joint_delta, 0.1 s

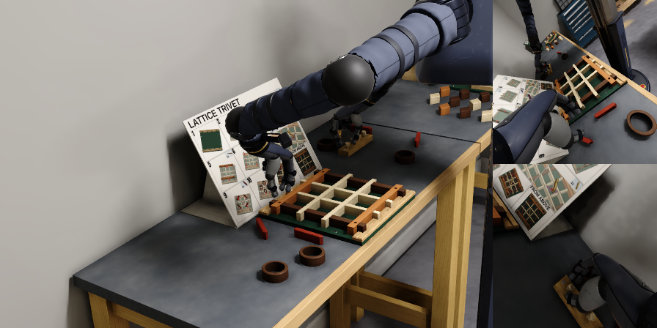R joints 3 65 -56 122 -2 -50 75, 356 -269 42, 0 0 -100, 100 5 0, 22, tips 14 28 124, 24 65 125, 7 65 125, -10 40 66, -21 39 60. L joints 73 66 -101 92 122 -65 -101, 413 308 142, 0 0 -100, 37 93 0, 23, tips 15 -28 124, 24 -66 126, 6 -66 126, -10 -40 66, -21 -39 59. Torso joints 885. Base. Camera -2 1783 866, 29 -87 -39, -95 -29 -6

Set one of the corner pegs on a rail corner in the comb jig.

R499496499494497503500499t500500500i500499500m500500500r500500500l499500499 L500500500500500500500501t500500500i500500500m500499500r500499500l500500499 B500500500
